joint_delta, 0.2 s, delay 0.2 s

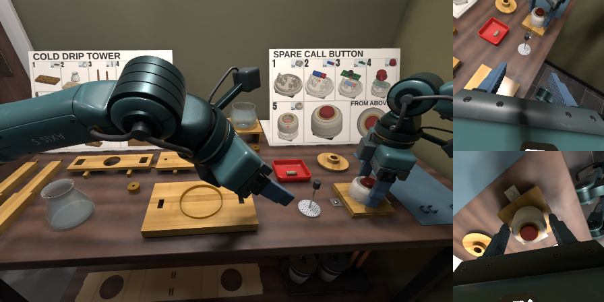R joints -46 123 43 105 -70 78 -34, 439 -326 43, 0 0 -100, -94 34 0, 72. L joints 93 26 -73 123 -99 65 -149, 363 -80 147, 25 -66 -71, -94 -34 0, 78. Torso joints 158. Base. Camera 118 -4 365, 83 -4 -56, -4 -100 0

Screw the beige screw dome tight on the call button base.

R500503500501501499504493 B500500500
